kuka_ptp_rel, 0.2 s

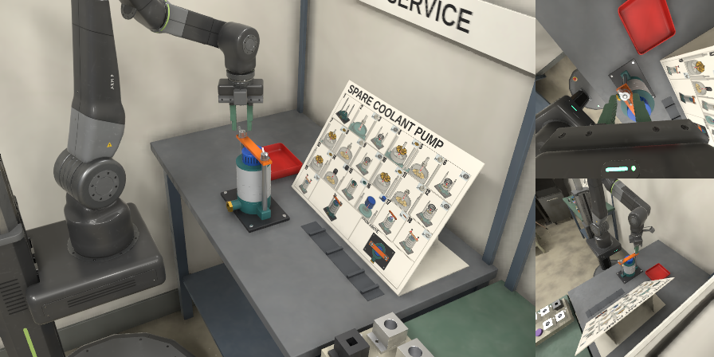R joints -19 20 96 0 65 136, 462 67 224, 0 0 -100, 89 -46 0, 28. Torso joints 466. Base. Camera -43 -1059 873, 38 74 -55, 89 -46 0

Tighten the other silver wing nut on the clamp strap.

PTP_REL {A1 -0.76, A2 -4.22, A3 -0.28, A4 -0.03, A5 4.47, A6 -8.56}
